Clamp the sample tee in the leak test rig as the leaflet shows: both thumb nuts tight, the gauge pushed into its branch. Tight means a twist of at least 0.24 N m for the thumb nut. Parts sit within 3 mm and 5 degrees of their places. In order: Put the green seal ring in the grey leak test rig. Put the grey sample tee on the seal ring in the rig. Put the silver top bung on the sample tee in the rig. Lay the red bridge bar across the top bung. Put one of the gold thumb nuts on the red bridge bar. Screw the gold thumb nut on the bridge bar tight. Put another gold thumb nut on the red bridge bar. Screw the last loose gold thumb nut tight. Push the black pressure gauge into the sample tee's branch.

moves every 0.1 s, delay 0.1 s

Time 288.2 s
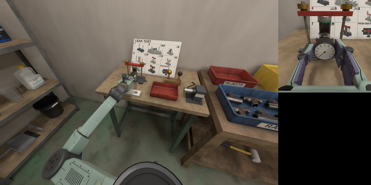C542 R485605409527514595596500473048e427618273 E511541

R501500502
hold
hold
hold
hold
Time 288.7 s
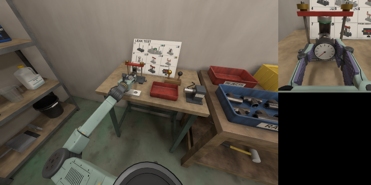C542 R485605410527514595596500472048e427618274 E511541

hold
R501500501
R501500502
hold
R501500503
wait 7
R501500502
R501500501
R500500500
hold
R500500499
hold
hold
hold
hold
hold
R500501499500499500522
hold
hold
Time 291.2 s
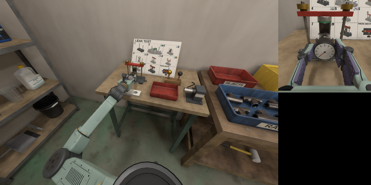C542 R485605410527514595596500473049e427619274 E511541

R499499500500500500500
hold
R500500500
hold
hold
hold
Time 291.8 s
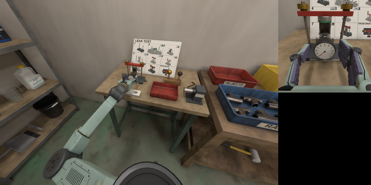C542 R485605410527514595596500473070e427619274 E511541

R499499496500500500540
R497499491500500500540e495497491
R495498485500500500540
R494497481500500500540
R493495478500500500536
R492493477
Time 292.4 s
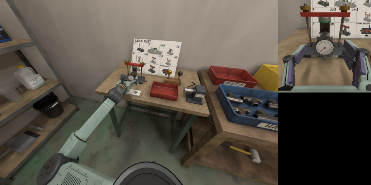C542 R483604404527513595596500473092e425618268 E511541

R490490478e489487477
R489487480e489482479
R488485481
R488485481
R488486482
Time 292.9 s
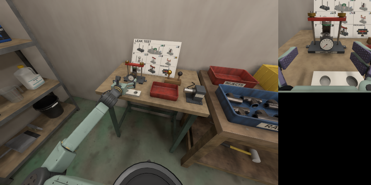C542 R478599392526513596596500473120e420613257 E511541

R489487484
R492489488
R495493492
R498497496
hold
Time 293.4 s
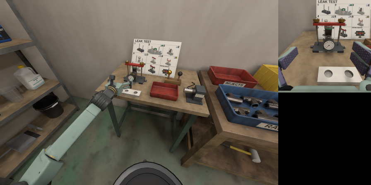C542 R473593384527514595596500473120e417606247 E511541

hold
hold
hold
hold
hold
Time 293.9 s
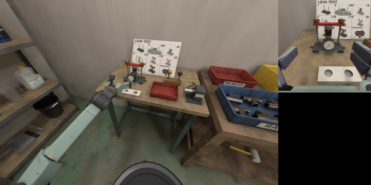C542 R473593384527514595596500473120e417606247 E511541

hold
hold
hold
hold
hold
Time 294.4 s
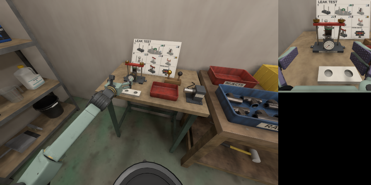C542 R473593384527514595596500473120e417606248 E511541

done
